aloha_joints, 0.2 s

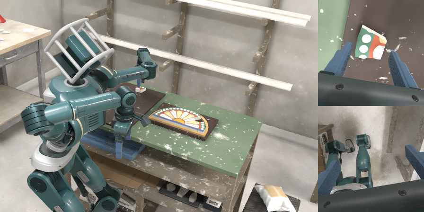R joints -9 128 37 118 -45 91 -136, 321 -265 1137, 0 0 -100, 0 -100 0, 110. L joints 87 46 96 67 91 86 -121, 153 748 887, 0 0 -100, -15 -99 0, 62. Torso joints 353. Base. Camera 606 -1356 1965, -13 86 -50, 98 20 8
[1.515, 0.801, 1.667, 1.165, 1.581, 1.508, -2.116, 0.56, -0.158, 2.241, 0.654, 2.057, -0.789, 1.590, -2.366, 1.00, 0.353, 0.000, 0.000, 0.000]

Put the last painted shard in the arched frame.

[1.485, 0.807, 1.712, 1.155, 1.589, 1.477, -2.125, 0.56, -0.158, 2.241, 0.654, 2.057, -0.789, 1.590, -2.366, 1.00, 0.353, 0.000, 0.000, 0.000]
